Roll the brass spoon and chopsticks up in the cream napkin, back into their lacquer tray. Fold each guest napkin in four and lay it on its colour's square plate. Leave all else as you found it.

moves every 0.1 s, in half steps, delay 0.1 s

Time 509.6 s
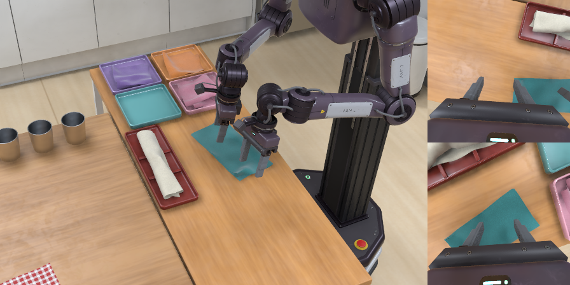C543 R512829619484599500490498599071e558776698 L532814565482597484449505586066e629775590

R521510487501470494500 L514484478498502504500
R523512488501468494500 L514484478
R521512487502468495500 L513484480498502504500
R522512485502468495500 L511484479
R523512486501470494500 L511482479
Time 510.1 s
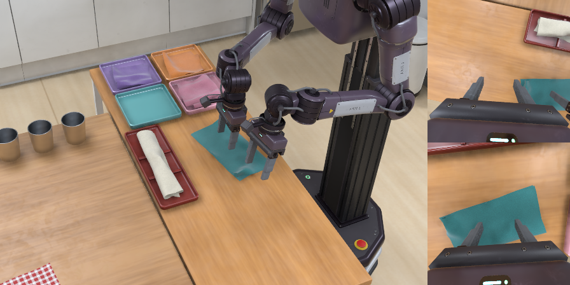C543 R518833615490599498461498592071e559776694 L536809558479596483450504587066e630775596

R518510493501476494500 L510486482499500502500
R511504496502484496500 L509490489
R505500498501492498500
R502500501 L503498499
hold
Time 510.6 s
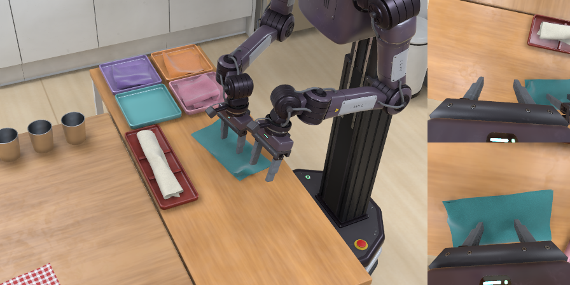C543 R522835612495600498443499582068e559776690 L538806554477596483451504587066e629775600

hold
L501498503
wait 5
L501498503
hold
L499498502
hold
L501498503
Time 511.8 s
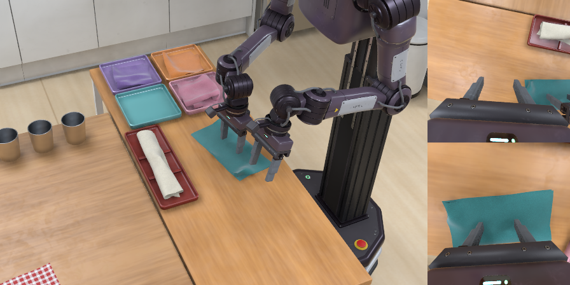C543 R522835613495600498444499583068e559776690 L538806554477596483451504587066e629775600

R499502502
R499512502
R500522500
R500518500
R499510502
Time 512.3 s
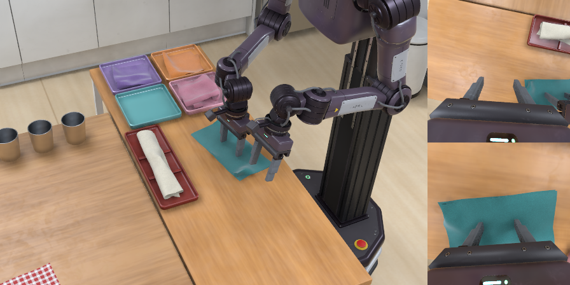C543 R521839612495600498444499583068e556776691 L538806554477596483451504587066e629775600

R501506503
R501508503500500500490
R501508503500500500490
R501506503502500501490
hold
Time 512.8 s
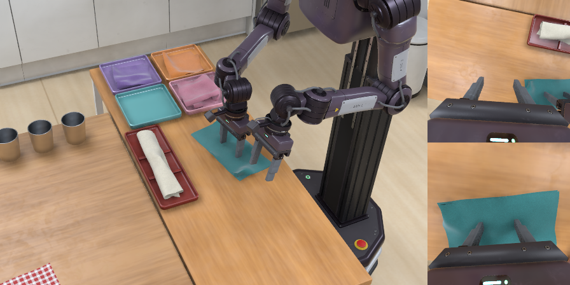C543 R521839612495600497443500582068e555775692 L538806554477596483451504587066e629775600

hold
hold
R500504504500500500493
hold
hold
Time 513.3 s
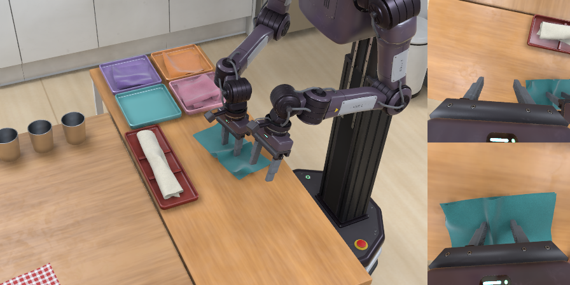C543 R521839612495600497443500582051e556776691 L538806554477596483451504587066e629775600

R500506504
R500506504501500503490
R502506505502500501490
hold
hold
R502506505500500500493
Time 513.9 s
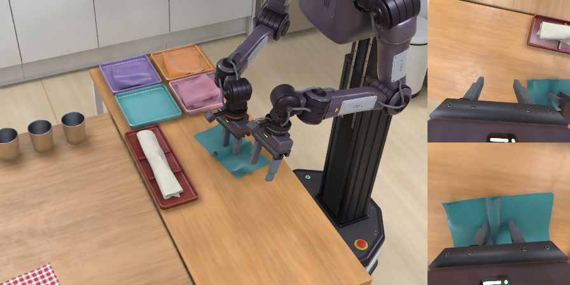C543 R521839612495600497443500582041e555776691 L538806554477596483451504587066e629775600

hold
hold
hold
R500504504502500501490
R500506504502500501490
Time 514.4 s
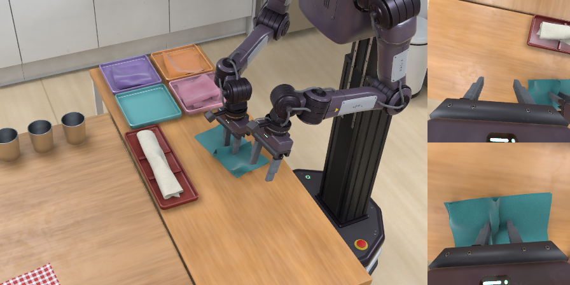C543 R521839612495600497443500583035e555776692 L538806554477596483451504587066e629775600

hold
hold
R500506504500500500493
hold
hold
hold
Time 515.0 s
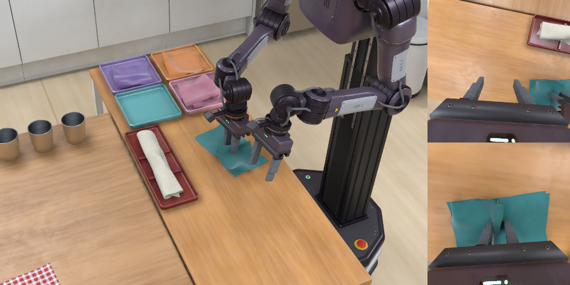C543 R521839612495600497443500582021e555776691 L538806554477596483451504587066e629775600

R502504505502500501491
R502506505500500500491
R501506503499500502495
hold
hold
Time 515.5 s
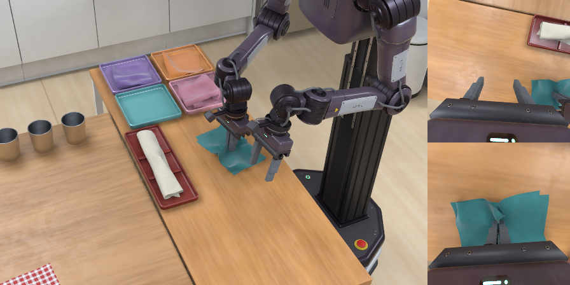C543 R521839612495600497444500583003e555776692 L538806554477596483451504587066e629775600

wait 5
R503504503
hold
hold
R502506505
hold
hold
hold
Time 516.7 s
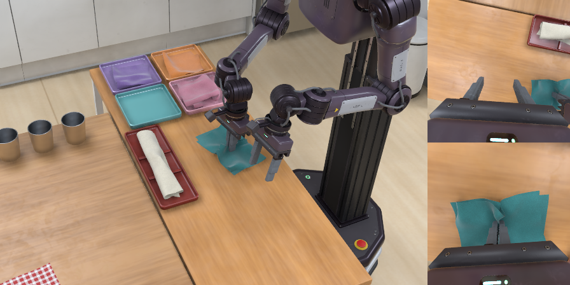C543 R521839612494600497444500583003e555775692 L538806554477596483451504587066e629775600

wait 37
R500492504501502503500
R498476505502504505500
R496454505502506510500
R495442507503510512500
R491438511503514514500
R485440513501518513500
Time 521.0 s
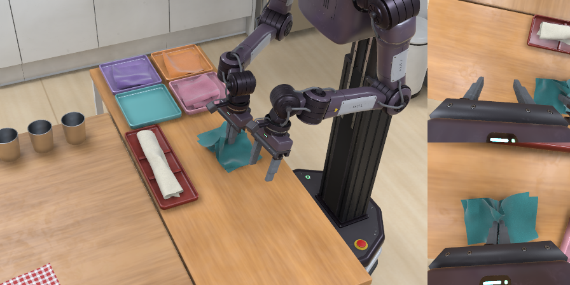C543 R520831613488599499448494585003e558776692 L538806554477596483451504587066e629775600

R479444517501520513500
R473446521500522515500
R469454526498522514500
R466462529497522512500
R465470530495524507500
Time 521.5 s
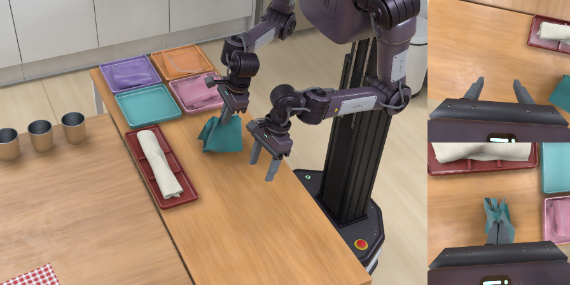C543 R514815618475597502466489594003e561776694 L538806554477596483451504587066e629775600

R462476531493526506500
R462480531491528505500
R460482533489528504500
R457484534489526504500
R457484534491526505500
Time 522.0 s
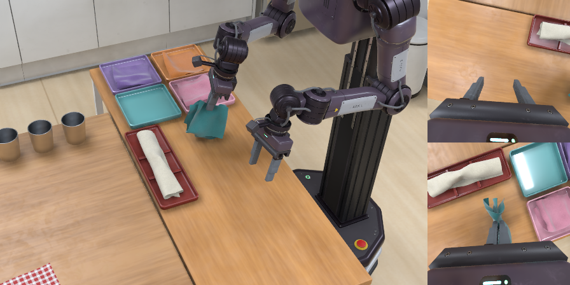C543 R503809626471596502491495600003e561777697 L538806554477596483451504587066e629775600

R458482532492526503500
R458482532490526502500
R456484531489526504500
R453486532489528504500
R451488531489528504500
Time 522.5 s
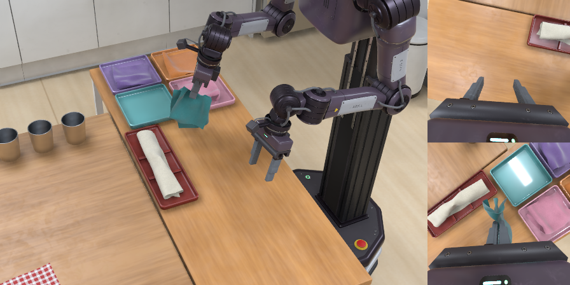C543 R491805635468595501516504599003e560776699 L538806554477596483451504587066e629775600

R451490527489526504500
R450492524490526502500
R449494521490526502500
R449496521490526502500
R449496521490528502500
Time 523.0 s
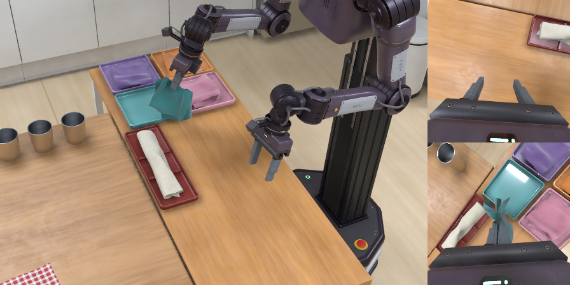C543 R478803641466594500538513591003e556776699 L538806554477596483451504587066e629775600

R447498521490528502500
R447496521490526502500
R448498519488526501500
R448498519488526501500
R448498519489526504500
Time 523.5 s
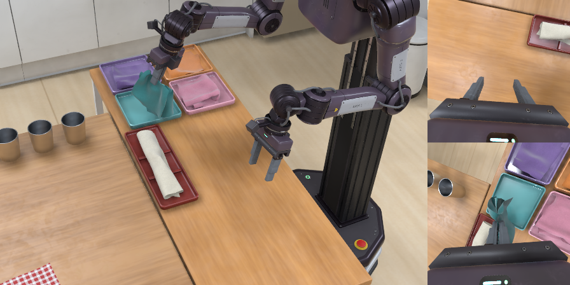C543 R462803647465594500562523575003e549774698 L538806554477596483451504587066e629775600

R449498517489526504500
R447500512488524501500
R445502506487522501500
R443502501487518501500
R444504497487516499500
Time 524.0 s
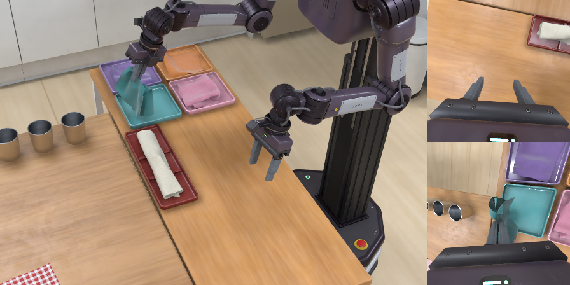C543 R446803651464593498577531555003e541771696 L538806554477596483451504587066e629775600

R443506495485516500500
R446506494485514500500
R457504494489512500500
R471500496493508501500
R487498499
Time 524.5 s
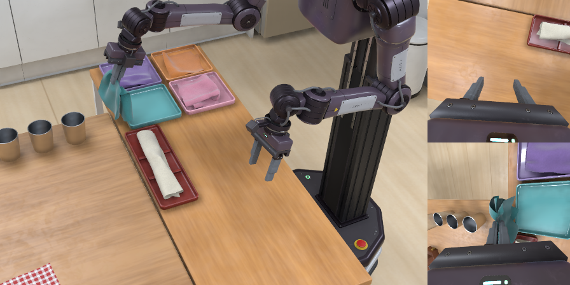C543 R432805650464593492584536541003e531766691 L538806554477596483451504587066e629775600

hold
hold
hold
hold
hold
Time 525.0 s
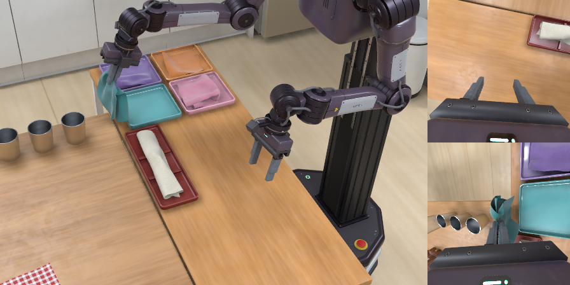C543 R429805649464593491585537538003e530766691 L538806554477596483451504587066e629775600

hold
hold
hold
hold
hold
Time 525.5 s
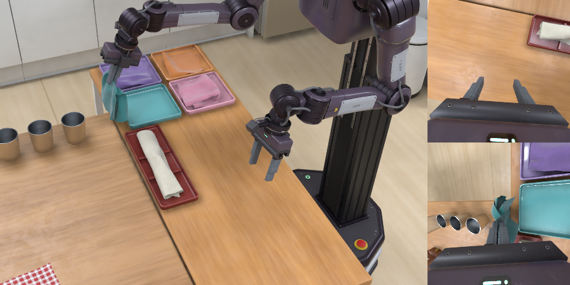C543 R429805649464593491585537539003e530766691 L538806554477596483451504587066e629775600

hold
hold
hold
hold
hold
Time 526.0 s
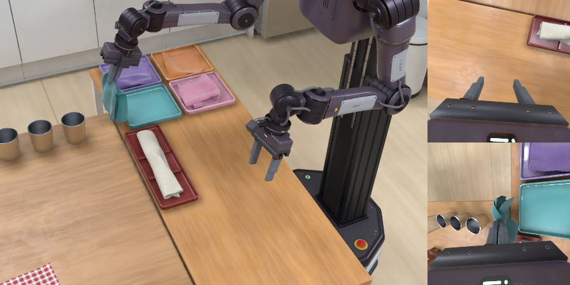C543 R429805649464593491585537539003e530766691 L538806554477596483451504587066e629775600

hold
hold
hold
hold
hold
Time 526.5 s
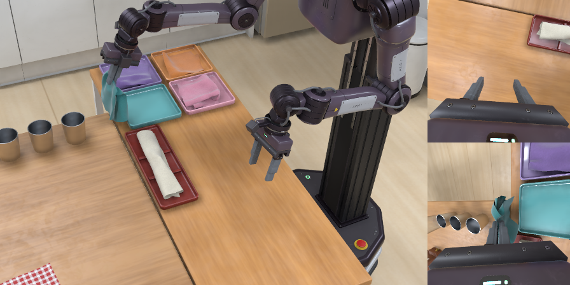C543 R429805649464593491585537539003e530766691 L538806554477596483451504587066e629775600

R498506499497502501500
R494516499497502503500
R490526498498500505500
R492530499498500505500
R501528503495500507500
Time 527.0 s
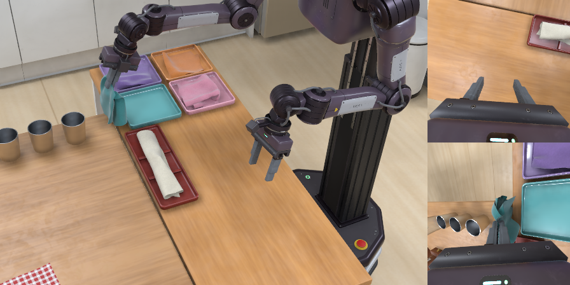C543 R427810649461592489584540537003e530765692 L538806554477596483451504587066e629775600

R514524508495500507500
R525514513498500505500
R531510514498500505500e533518514
R532510512498500505500e536518513
R534510513498500504500
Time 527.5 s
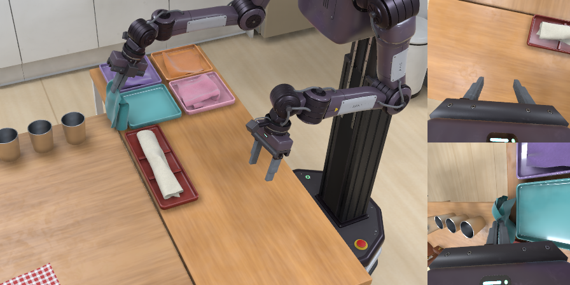C543 R432815651457589486582545536003e536769697 L538806554477596483451504587066e629775600

R531510514498500504500
R531510514498500504500
R530512511498500505500
R530514511498500505500
R530516511498500505500
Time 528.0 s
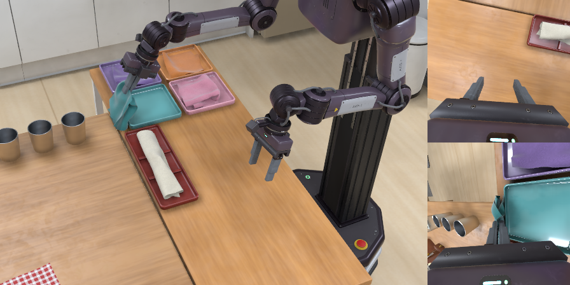C543 R440819655453587485580549535003e546773702 L538806554477596483451504587066e629775600

R529516513496500505500
R529518513496500505500
R527518512498500505500
R527518512498500505500
R529516513496500505500
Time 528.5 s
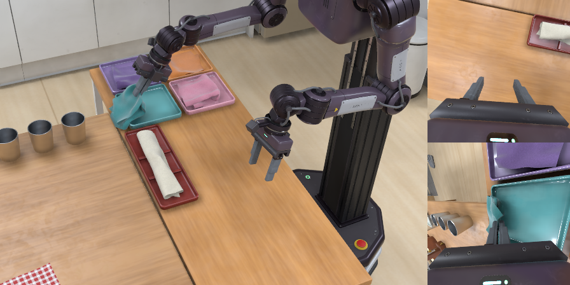C543 R448824658449584482577554534003e555775709 L538806554477596483451504587066e629775600

R529516513
R527516512498500504500
R528516510498500505500e530500515
R530516511
R532516512498500504500
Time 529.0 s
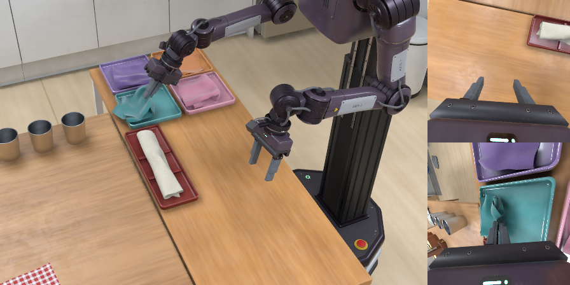C543 R455829661446582480575558532003e563775715 L538806554477596483451504587066e629775600

R531516514498500505500
R529516515
R527516514498500504500
R522514510498500504500
R515508506
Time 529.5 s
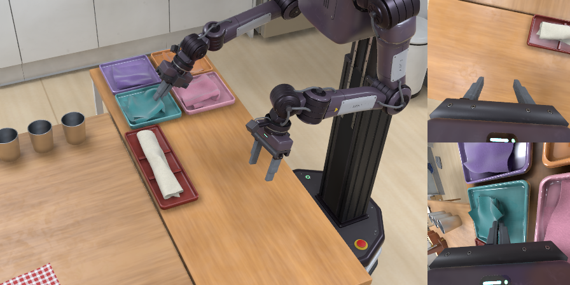C543 R463833665443579479573561531003e571773720 L538806554477596483451504587066e629775600

R508502501
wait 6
R503498499
hold
hold
hold
R494490499498498499500
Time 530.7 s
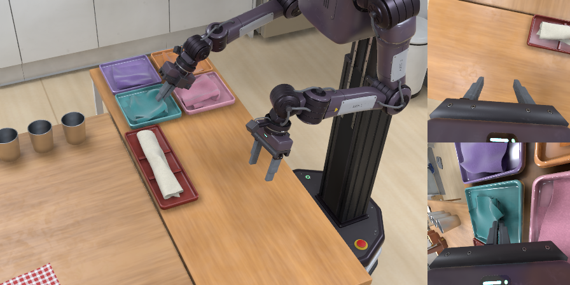C543 R464834665443579479573561531003e572773721 L538806554477596483451504587066e629776600

R486480498495496496500
R477470499492496492500
R473464497490496489500
R472460499490494489500
R472460499490494489500
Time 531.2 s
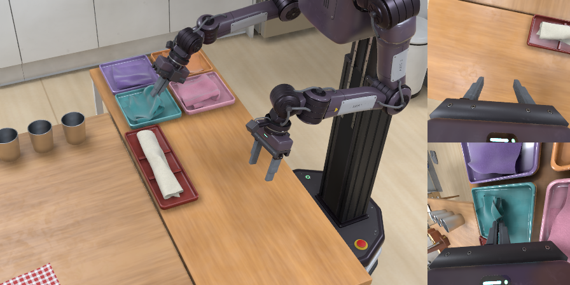C543 R460829664448581473575559530003e568774717 L538806554477596483451504587066e629776600

R471464501491494490500e454506456
R469466502491496490500
R469466502492496488500
R466464503492496488500
R465464504491496490500
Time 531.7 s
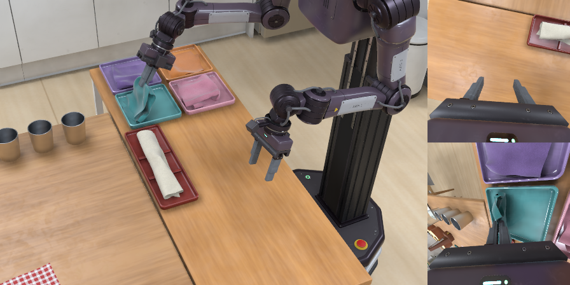C543 R451819665458583464580553529003e556775707 L538806554477596483451504587066e629775600

R467466505491496490500
R467466505493496490500
R464464502493496490500
R461466500493496490500
R460470502497496492500
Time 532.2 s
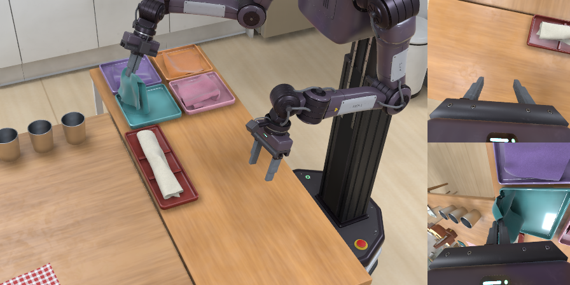C543 R441810666467584456583547528003e537770701 L538806554477596483451504587066e629775600

R457474503500498491500
R458476501498498490500
R458476501497498492500
R462476503499498493500
R471480501498498495500
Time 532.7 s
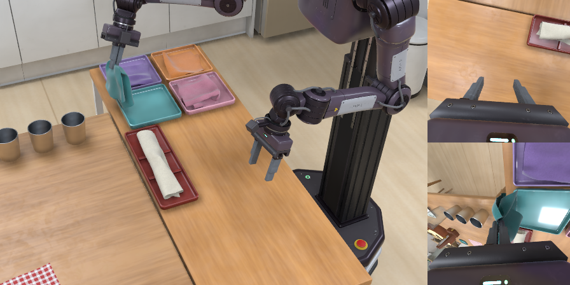C543 R428803666476585452586541529003e520758701 L537806554477596483451504587066e629775600

R482484501
hold
R500494500500500500500
hold
hold
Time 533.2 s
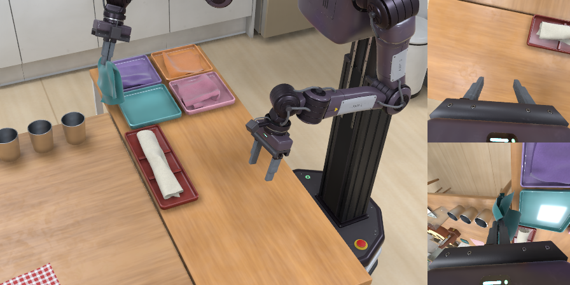C543 R423800666479585451587539530003e513752701 L537806554477596483451504587066e629775600

hold
hold
hold
R503498497
hold
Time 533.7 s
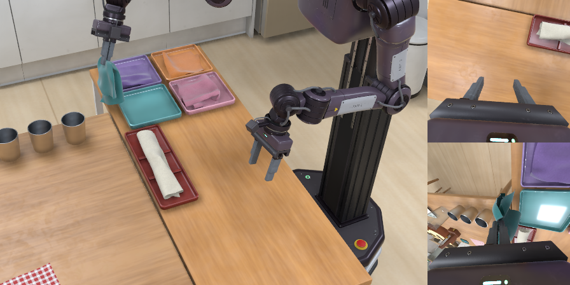C543 R423800666479585451587539530003e513752701 L537806554477596483451504587066e629775600

hold
R504496500
hold
hold
hold
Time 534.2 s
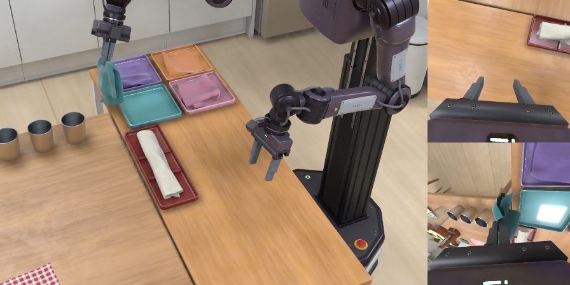C543 R423800666479585451587539530003e513752701 L537806554477596483451504587066e629775600

hold
hold
hold
hold
hold
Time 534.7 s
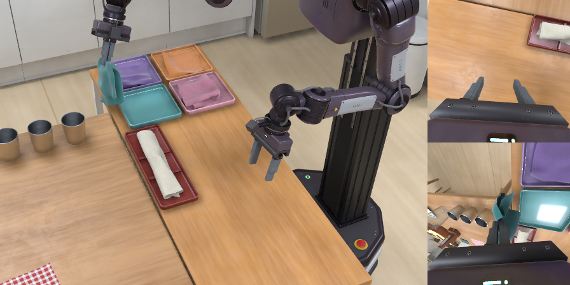C543 R423800666479585451587539530003e513752701 L537806554477596483451504587066e629775600

hold
R498504499
R492512499501502503500
R487520501502504505500
R485526500501502507500
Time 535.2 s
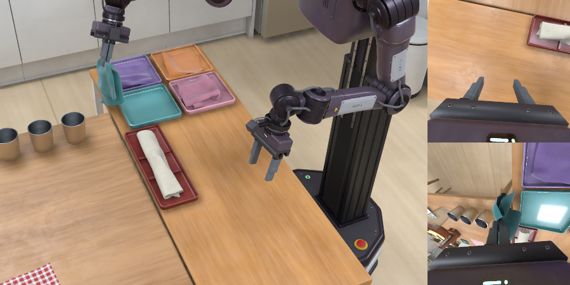C543 R423801666479585451587539530003e513752702 L538806554477596483451504587066e629775600

R486530498499502508500e507508499
R492530499499504508500
R509524500501504507500
R523518501504502506500
R533516499504502506500
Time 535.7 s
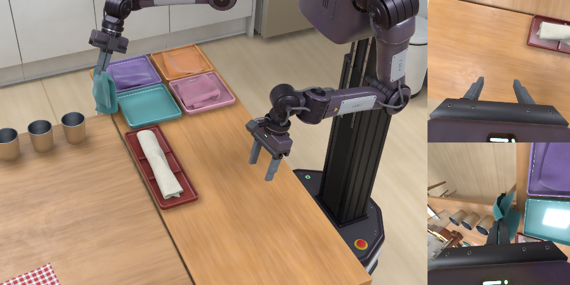C543 R419810666472583453585545528003e517756702 L537806554477596483451504587066e629776600

R536512498502502505500
R536512498503502503500
R535514500503500503500
R535514500502500505500
R535514500502502505500
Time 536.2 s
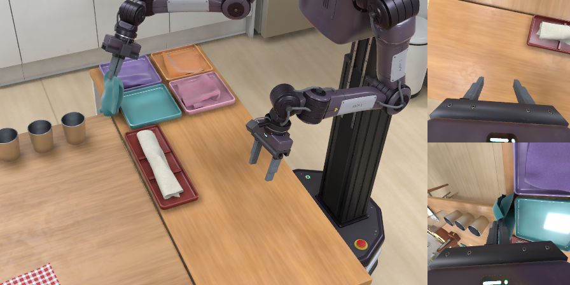C543 R428814666467583456583547528003e528764704 L538806554477596483451504587066e629776600

R533514499502502505500
R533514499502502505500
R533514499505502504500
R534516497507502505500e543518501
R534516497506502507500
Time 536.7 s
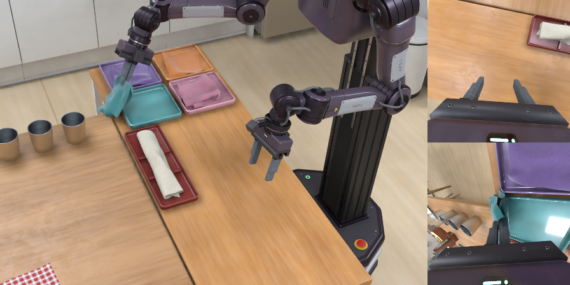C543 R437819666463583459582551528003e539770706 L538806554477596483451504587066e629776600

R534516497504502506500
R531514498506504507500
R531516498506504507500
R533516499506502507500
R533514499506502507500
